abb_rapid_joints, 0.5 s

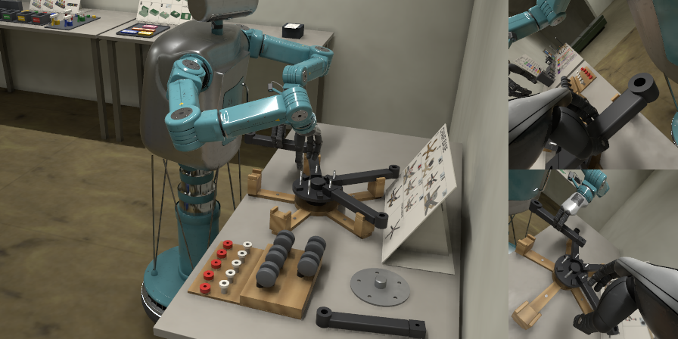R joints 79 70 -55 95 114 -83 -52, 473 -341 246, 0 0 -100, 26 97 0, 54, tips 16 12 124, 24 81 126, 6 81 125. L joints 86 20 -86 121 72 -59 11, 328 -67 160, 0 0 -100, 1 100 0, 28, tips 15 -24 124, 24 -67 126, 6 -67 125. Torso joints 264. Base. Camera 751 -1742 941, -26 85 -46, 95 30 2
T_ROB_R: MoveAbsJ [78.7,70.4,-55.4,94.5,113.7,-82.6,-51.6], vmax, fine, tool0;
T_ROB_R: g_MoveTo 54.1;
T_ROB_R: Set_thumb [15.6,12.0,124.5];
T_ROB_R: Set_index [24.2,81.0,125.7];
T_ROB_R: Set_middle [6.3,81.4,125.5];
T_ROB_L: MoveAbsJ [86.2,19.7,-86.2,120.9,72.0,-59.3,11.3], vmax, fine, tool0;
T_ROB_L: g_MoveTo 27.9;
T_ROB_L: Set_thumb [15.4,-24.0,124.3];
T_ROB_L: Set_index [24.1,-66.8,125.6];
T_ROB_L: Set_middle [6.4,-67.0,125.4];
Set_torso [263.8];
Set_base [0.0,0.0,0.0];

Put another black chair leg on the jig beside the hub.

T_ROB_R: MoveAbsJ [78.6,70.5,-55.5,94.5,113.8,-82.4,-51.7], vmax, fine, tool0;
T_ROB_R: g_MoveTo 54.2;
T_ROB_R: Set_thumb [15.6,12.1,124.5];
T_ROB_R: Set_index [24.2,80.8,125.7];
T_ROB_R: Set_middle [6.3,81.4,125.4];
T_ROB_L: MoveAbsJ [84.7,4.1,-89.1,110.3,66.0,-58.9,16.8], vmax, fine, tool0;
T_ROB_L: g_MoveTo 13.0;
T_ROB_L: Set_thumb [18.3,-52.6,114.5];
T_ROB_L: Set_index [21.9,-50.9,120.5];
T_ROB_L: Set_middle [5.4,-52.0,119.4];
